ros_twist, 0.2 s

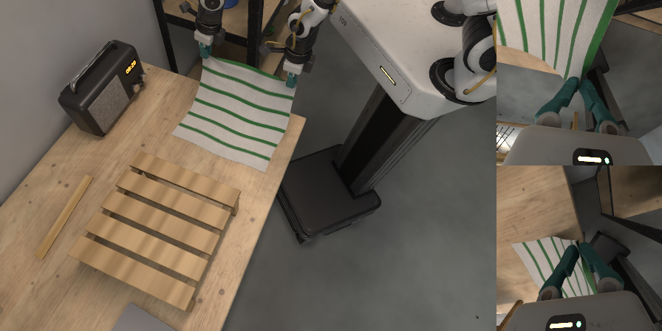R 484 -276 132, 13 -12 -98, -72 -69 -1, 2. L 298 -83 132, 0 0 -100, -72 -69 0, 2. Camera 658 425 771, -20 -42 -88, -92 38 3

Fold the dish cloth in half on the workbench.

right_twist: {linear: {x: -0.019, y: -0.022, z: 0.043}, angular: {x: 0.00, y: 0.00, z: 0.00}}
right_gripper: {position: 0.003}
left_twist: {linear: {x: -0.022, y: -0.023, z: 0.047}, angular: {x: 0.00, y: 0.00, z: 0.00}}
left_gripper: {position: 0.003}
